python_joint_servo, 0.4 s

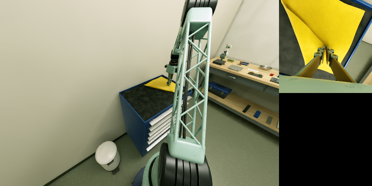R joints 50 46 89 0 45 -62, 586 -654 251, -1 0 -100, 22 -97 0, 6. Torso joints 178. Base. Camera 49 160 877, 62 -45 -64, -58 -81 0
arm.servo_j([0.865, 0.794, 1.560, -0.006, 0.790, -1.086])
arm.gripper.move(0.006)
torso.move(0.178)
base.move(0.000, 0.000, 0.000)

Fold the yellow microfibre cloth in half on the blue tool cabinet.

arm.servo_j([0.864, 0.797, 1.563, -0.007, 0.784, -1.085])
arm.gripper.move(0.000)
